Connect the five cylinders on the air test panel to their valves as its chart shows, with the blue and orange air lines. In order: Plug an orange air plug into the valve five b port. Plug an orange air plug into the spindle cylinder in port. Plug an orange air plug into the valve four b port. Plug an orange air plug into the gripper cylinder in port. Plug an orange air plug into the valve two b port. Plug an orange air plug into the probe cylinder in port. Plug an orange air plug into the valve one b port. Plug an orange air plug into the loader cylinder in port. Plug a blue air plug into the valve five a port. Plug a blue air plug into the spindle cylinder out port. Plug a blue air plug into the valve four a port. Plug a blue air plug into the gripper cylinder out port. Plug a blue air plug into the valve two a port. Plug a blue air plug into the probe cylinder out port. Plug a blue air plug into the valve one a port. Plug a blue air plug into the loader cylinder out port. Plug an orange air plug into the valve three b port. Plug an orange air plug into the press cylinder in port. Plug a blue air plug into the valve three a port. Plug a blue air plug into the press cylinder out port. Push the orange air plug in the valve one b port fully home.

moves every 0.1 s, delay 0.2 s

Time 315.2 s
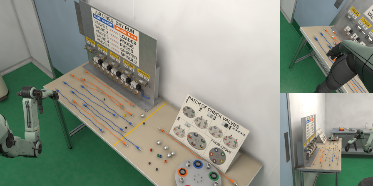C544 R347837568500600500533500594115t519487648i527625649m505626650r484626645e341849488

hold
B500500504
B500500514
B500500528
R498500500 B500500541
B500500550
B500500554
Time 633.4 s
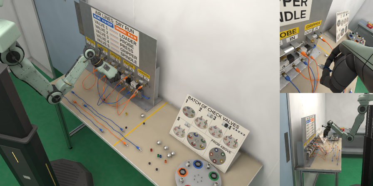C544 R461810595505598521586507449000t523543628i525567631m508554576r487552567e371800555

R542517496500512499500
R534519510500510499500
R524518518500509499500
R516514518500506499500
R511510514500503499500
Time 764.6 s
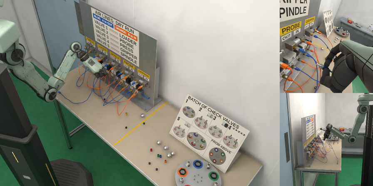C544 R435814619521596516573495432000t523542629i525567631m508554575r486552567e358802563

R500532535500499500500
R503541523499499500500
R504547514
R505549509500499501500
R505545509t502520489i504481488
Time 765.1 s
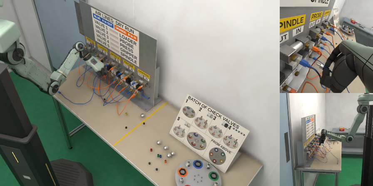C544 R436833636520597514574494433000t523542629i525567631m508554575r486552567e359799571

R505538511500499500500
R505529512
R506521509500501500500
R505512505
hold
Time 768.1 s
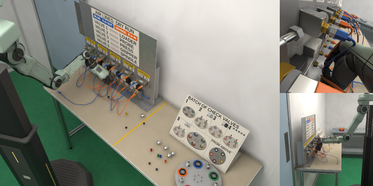C544 R442854647526595519570495429000t521543629i525567632m508554575r486552567e363794579

R506497507501500499500
R506497508
R506497510
R507497510
R508497511
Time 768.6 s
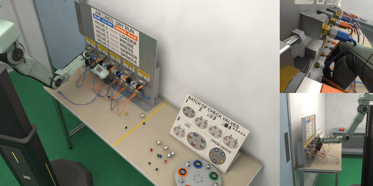C544 R443853648528594520570495429000t519544629i525568633m508554575r486552567e364793580

R500502500
hold
hold
hold
hold
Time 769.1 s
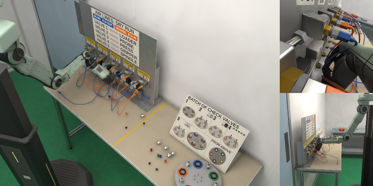C544 R444854648528594521570495429000t520543629i525567633m508554575r486552567e363794579

hold
R499501499t504517491i503482488
R498501498i503482489
Rt504515493i503484490
Rt504517491i503482488
Rt504519490i504481487
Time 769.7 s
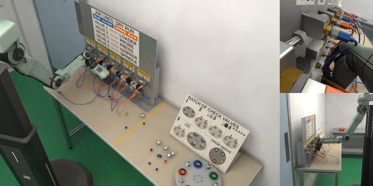C544 R444854648528594521570495429000t521543629i525567633m508554575r486552567e363794579

Rt505520489i505479486
R500500500500500500500t504520489
hold
hold
hold
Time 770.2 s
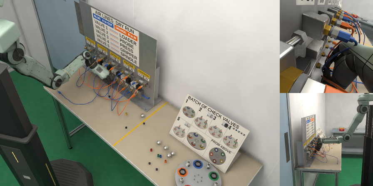C544 R444853648528594521570495429000t520543629i524567633m508554575r486552567e363794579

hold
Rt504516491i504484489m500499502r500499502
Rt503506496i502495494m500498508r500498506
Rt502497499i500505497m500499508r501496509
Rt502495500i500507498m500498510r500499508
R500499500i499507499m499500507r500499506
Rt501495501i499504501m499500505r500500504
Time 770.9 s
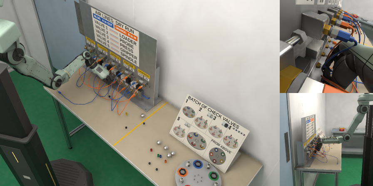C544 R443854648528594521570495429001t522542628i525571630m508552584r487549576e363794579

Rt500495501i499501501
hold
R498500500499498500500i500499500
R496500498499494501500
R495498496499491501500t500496502
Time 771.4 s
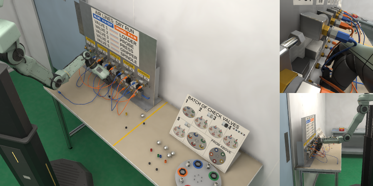C544 R444853647528594521571495430005t523539628i524575631m508552589r487549580e363794578

R494496494499490500500
R489488486499492500500t500499501
R483478476500495500500t500501500i500501500
R485466475500496501500t499498499i499504500
R491456481499495501500t499496500i499506500
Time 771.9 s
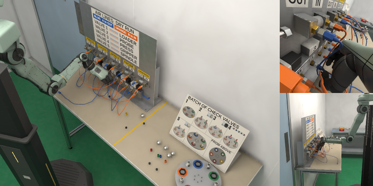C544 R438848641523594524581495442009t523536630i524575631m508552589r487549580e357801566

R495451489498493501500t500496499
R496450493498492502500
R488456494498493502500
R475465494498493502500
R462481493498492502500
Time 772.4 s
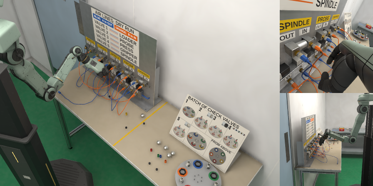C544 R433823634518595524588496452015t523532628i523581631m508552589r487549580e355803561

R454497494498491501500
R450510495498491501500
R450516495498491502500
R452519495498491502500
R453522495498490502500
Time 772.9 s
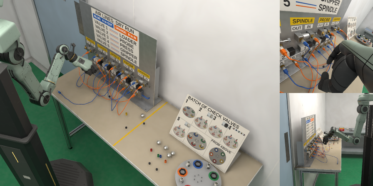C544 R408821630512596523594496468015t523532628i523581631m508552589r487549580e345806550

R454524495498490502500
R455526495498490502500
R455527495498490502500
R455528496498489502500
R456529496498489502500
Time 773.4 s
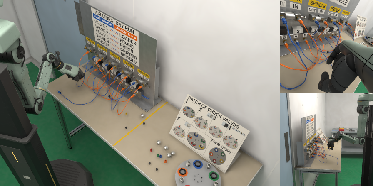C544 R383835627506598521599497486015t523532628i523581631m508552589r487549580e340807534

R457529495498489502500
R456529495499489502500
R456530496498489502500
R462529497498490502500
R470528497499491502500
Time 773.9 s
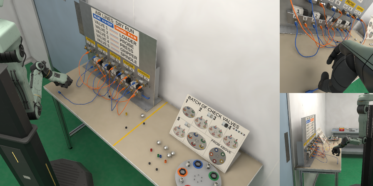C544 R358850625501598518600498506015t523532628i523581631m508552589r487549580e341807524

R481525498499494502500
R492521499499496501500
R498514500
R499506500
hold
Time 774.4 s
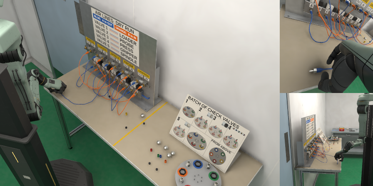C544 R349862624498599516599499517015t523532628i523581631m508552589r487549580e343807522

hold
R500501501
R500507508501500501500
R500512514501499501500
R499513510501499501500
R499512504
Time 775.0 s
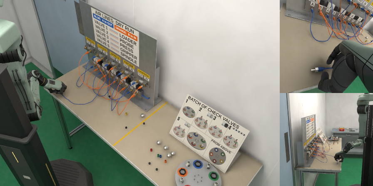C544 R349865626497599517599500517015t523532628i523581631m508552589r487549580e342807524

R500509500
R501506499
R500504499
R500502500
hold
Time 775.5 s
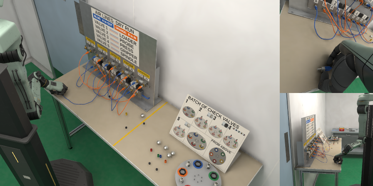C544 R349870628496598518598501517015t523532628i523581631m508552589r487549580e342807525

Rt499501500i500498500
Rt500505500i501495500
hold
Ri500495500
Ri500495500
Ri500495500
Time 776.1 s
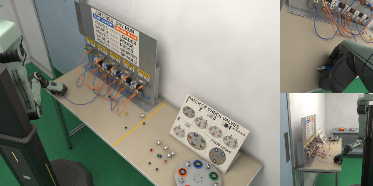C544 R349870628496598518598500517009t523536628i524576630m508552589r487549580e342807525

Rt500502500i501495500
Rt500503500i501495500
R500501500t500501500i500499500
Rt500505498i501495497m500500499r500500499
Rt501512494i502489493m500500496r500500496
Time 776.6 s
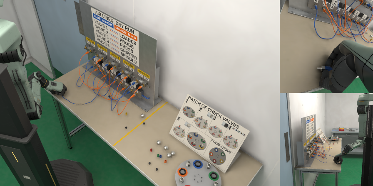C544 R349870628496598518598501518004t523538629i524571631m508552589r487549580e342807525

Rt502515492i503485491
R500500500t502512495i502489495m501500496r500500496
R500497500t501513495i502488495m501500496r500500497
R500493500i502487494r500500497
R501490499t500510496i501490496m500500496r500501497
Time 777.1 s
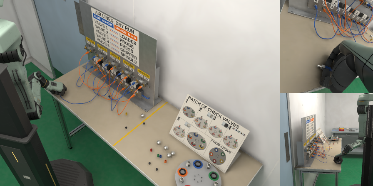C544 R349870628496598518598501518000t523542627i525568629m508552584r487549575e342807525

R503488497t500506498i500493497m500500496r500501497
R504487496t500506497r500501497
R503488498m500500497r500501497
R501493499m500501497r500501497
R500498500
